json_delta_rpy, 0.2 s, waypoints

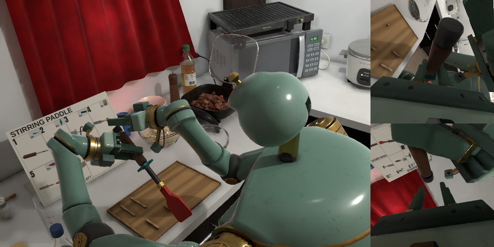R 585 -16 1281, 95 25 -21, -20 95 25, 39. L 516 -7 1192, -39 -79 -47, -63 -14 76, 26. Base. Camera -174 564 1801, 56 -65 -51, -79 -61 -8

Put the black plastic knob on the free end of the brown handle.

{"right": {"position": {"x": -8.7, "y": 5.3, "z": 28.4}, "rotation": {"roll": -8.5, "pitch": 2.7, "yaw": 13.2}}, "left": {"position": {"x": 1.1, "y": 13.4, "z": 5.7}, "rotation": {"roll": 2.2, "pitch": -9.0, "yaw": -2.8}, "grip": 0.00}, "base": {"forward": -0.1, "left": -0.3, "turn_left": 0.0}}
